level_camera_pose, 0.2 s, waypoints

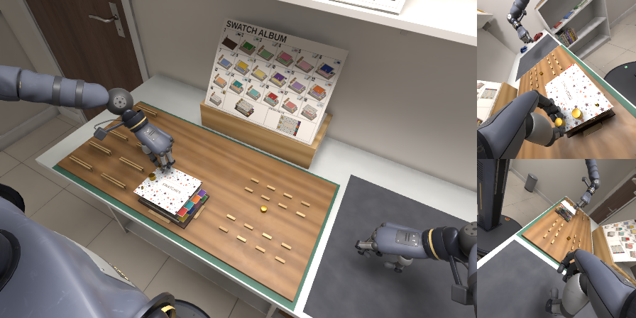R 349 632 233, 0 100 0, -88 0 48, 17, tips 17 24 107, 17 69 107, 6 43 74, -10 40 66, -21 39 60. L -221 655 533, 0 100 1, -90 0 44, 11, tips 16 -33 125, 24 -59 125, 6 -60 125, -10 -43 56, -22 -42 51. Base. Camera 748, 3 76 65, 100 -3 0
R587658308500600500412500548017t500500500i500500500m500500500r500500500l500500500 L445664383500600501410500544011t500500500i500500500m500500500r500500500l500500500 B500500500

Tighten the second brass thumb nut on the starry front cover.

Rt500499500i500501501m500501499r500500499l500500499 L445664383500600500440500580000t501482494i499507498m499507497
